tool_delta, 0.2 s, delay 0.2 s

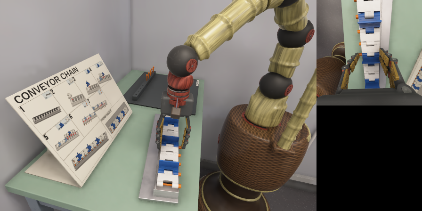R 73 419 477, 0 100 -1, -100 0 10, 68. Camera 485, 3 51 86, 100 -6 0

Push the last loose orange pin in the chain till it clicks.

R500501502500500500512
